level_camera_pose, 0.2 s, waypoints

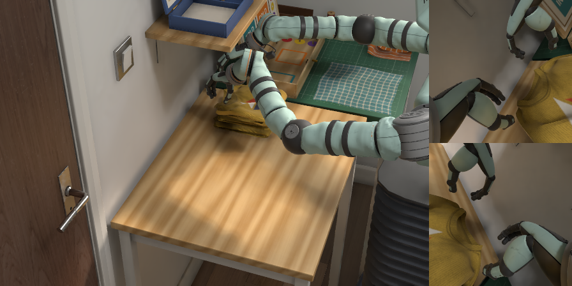R 42 1162 1869, -15 99 6, -99 -15 -2, 54, tips 13 6 104, 18 73 105, 3 73 105. L 0 1162 1733, -12 99 5, 79 12 -60, 32, tips 13 -17 104, 18 -61 105, 4 -62 105. Base. Camera 1268, -1 61 79, 100 1 0
R510790717485599506401485498054t500500500i500500500m500500500 L500790683488599505579512440032t500500500i500500500m500500500 B500500500

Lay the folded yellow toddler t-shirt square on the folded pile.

R513788718485599506401485500055 L502788681488599504577512437032i500499500m499500499
